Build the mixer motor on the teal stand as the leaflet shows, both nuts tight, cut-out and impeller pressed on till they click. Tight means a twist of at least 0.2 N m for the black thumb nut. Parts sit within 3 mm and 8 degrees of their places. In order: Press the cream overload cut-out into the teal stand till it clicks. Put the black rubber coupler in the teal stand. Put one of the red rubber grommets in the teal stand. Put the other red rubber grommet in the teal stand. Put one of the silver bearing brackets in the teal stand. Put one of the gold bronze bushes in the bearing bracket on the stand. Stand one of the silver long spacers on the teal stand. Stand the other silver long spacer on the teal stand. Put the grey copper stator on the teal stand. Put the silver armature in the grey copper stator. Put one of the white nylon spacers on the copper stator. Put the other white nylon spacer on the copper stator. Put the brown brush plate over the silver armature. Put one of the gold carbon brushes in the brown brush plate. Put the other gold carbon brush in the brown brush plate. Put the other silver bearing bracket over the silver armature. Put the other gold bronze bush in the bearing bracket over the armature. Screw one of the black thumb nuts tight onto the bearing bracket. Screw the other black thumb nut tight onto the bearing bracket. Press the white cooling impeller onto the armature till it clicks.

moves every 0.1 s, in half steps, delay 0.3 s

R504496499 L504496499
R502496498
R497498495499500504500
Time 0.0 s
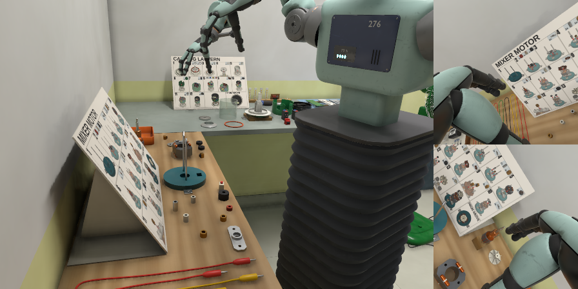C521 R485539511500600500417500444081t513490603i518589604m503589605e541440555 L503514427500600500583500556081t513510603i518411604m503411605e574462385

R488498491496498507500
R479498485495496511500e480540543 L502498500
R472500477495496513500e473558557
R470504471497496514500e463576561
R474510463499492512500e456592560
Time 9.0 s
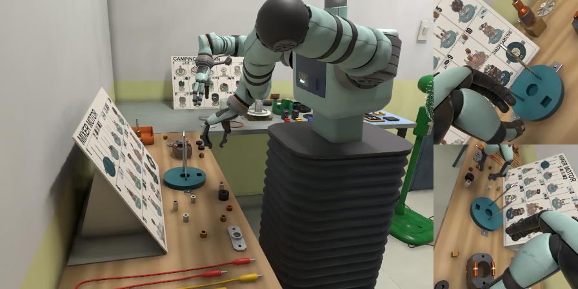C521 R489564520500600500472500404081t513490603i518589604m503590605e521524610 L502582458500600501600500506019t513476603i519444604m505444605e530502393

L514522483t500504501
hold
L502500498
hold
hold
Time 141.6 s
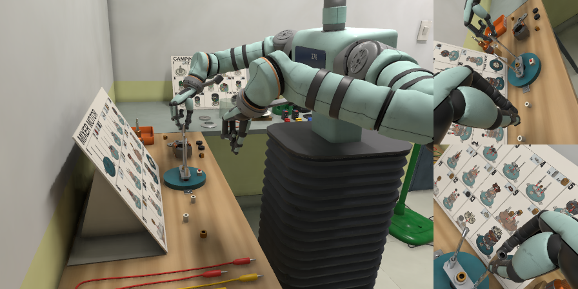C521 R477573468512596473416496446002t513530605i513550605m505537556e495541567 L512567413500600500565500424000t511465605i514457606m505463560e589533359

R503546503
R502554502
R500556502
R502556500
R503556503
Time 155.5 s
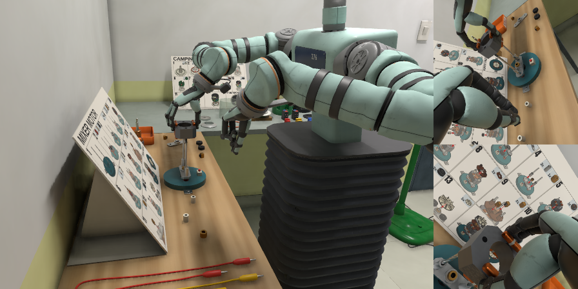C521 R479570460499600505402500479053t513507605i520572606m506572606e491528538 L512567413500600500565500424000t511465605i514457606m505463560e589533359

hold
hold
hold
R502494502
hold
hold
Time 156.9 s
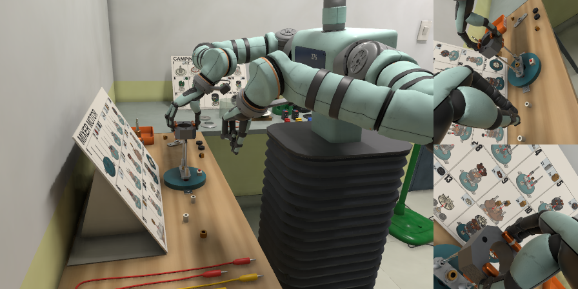C521 R479571461499600505402500479053t513507605i520572606m506572606e491529538 L512567413500600500565500424000t511465605i514457606m505463560e589533359

hold
hold
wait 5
R502502502
R502514502
R502530502
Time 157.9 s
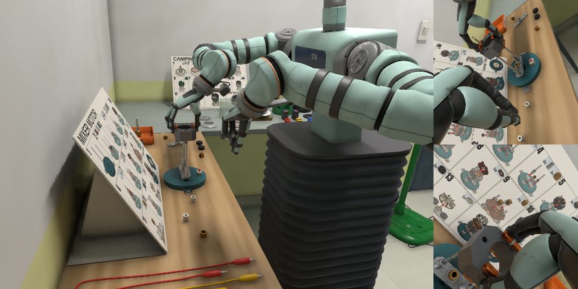C521 R479572461499600505402500479053t513507605i520572606m506572606e491530538 L512567413500600500565500424000t511465605i514457606m505463560e589533359

R502542502
R502550502
R502552502
R502548502498500500500
R502540502
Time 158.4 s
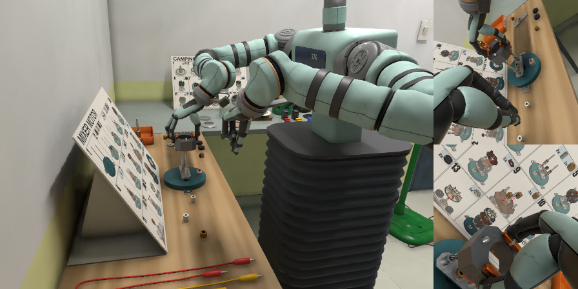C521 R479580461499600505402500479053t513506605i520572606m506572606e492535538 L512567413500600500565500424000t511465605i514457606m505463560e589533359

R502526502
R502512502t501517499i500493500m499493499
Rt500506500i500498500m500498500
Rt500499500i500501500m500501500
R502498500t500499500i500501500m500501500
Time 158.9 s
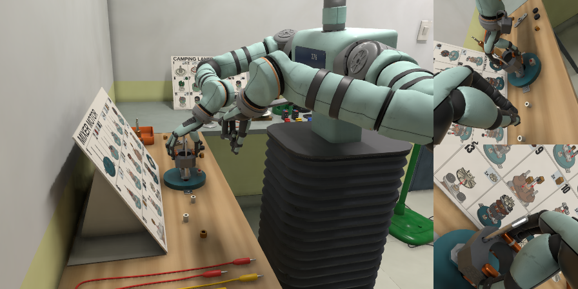C521 R479592461499600504402500479053t513506605i520572606m506572606e494543539 L512567413500600500565500424000t511465605i514457606m505463560e589533359

Rt500498500i500502500m500502500
Rt500498500i500502500m500502500
Rt500497500i500503500m500503500
Ri500502500
Rm500503500
R501490504i500501500
R501482504
R503472503
R504464501
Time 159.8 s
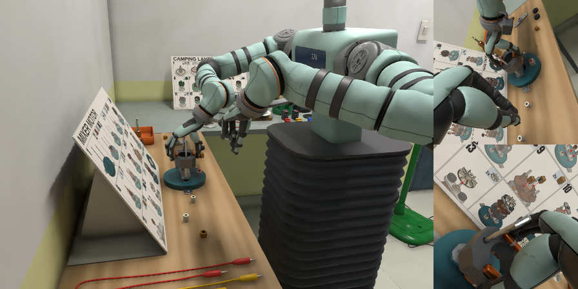C521 R479593461499600504402500479062t513502605i520576606m506576606e494543539 L512567413500600500565500424000t511465605i514457606m505463560e589533359

R502468502
R500478502
R502488502
R502494502
hold
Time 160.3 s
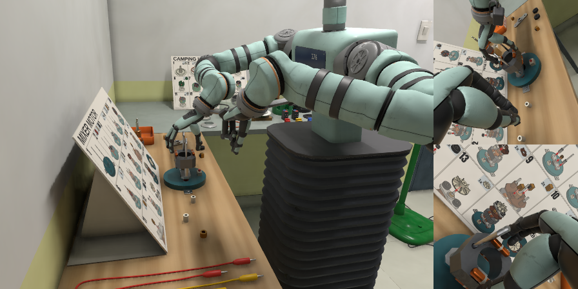C521 R479586461499600504402500479064t512501605i520577606m506578606e493540539 L512567413500600500565500424000t511465605i514457606m505463560e589533359

hold
hold
hold
R502496502
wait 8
R502478502
R501456504t500502500m500498500
R494438509500498500500t500508500i500494500m500492500
R481428518500492500500t500511500i500490500m500489500
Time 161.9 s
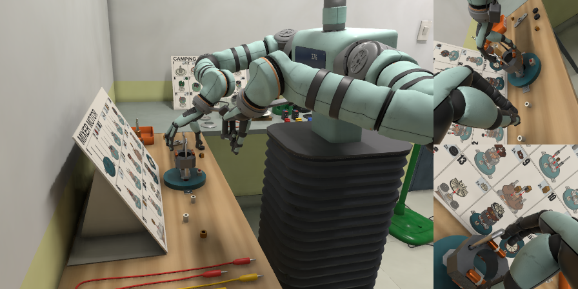C521 R479585461499600504402500479064t512501605i520576606m506578606e493539539 L512567413500600500565500424000t511465605i514457606m505463560e589533359

R456446539500484500500t500511500m500488500
R432474556498476500500t500509500i500491500m500494500
R421490566497472497500t500503500i500495500m500494500
R416494571497470497500t500503500i500496500
R416494571498468500500t500500499i500497499m500497499
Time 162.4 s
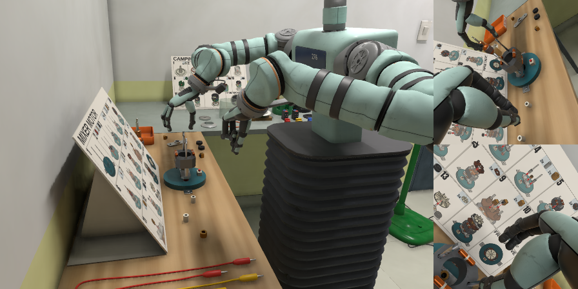C521 R474571465499600504404500472045t513510605i520568606m506568606e491531545 L512567412500600500565500424000t511465605i514457606m505463560e589533359

R419494568498470502500t501508499i500495499m500495499
R427494561498472502500t500502500i500499500m500500499
R439496554498476500500i500501500m500501500
R457496537498484500500
R474496523500490502500
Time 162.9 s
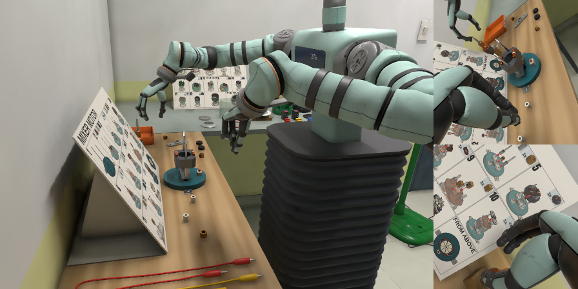C521 R453569482500600502414501449034t513515604i520562605m506562605e493534566 L512567413500600500565500424000t511465605i514457606m505463560e589533359

R491496510500496502500t500499500
R499496504
hold
hold
hold
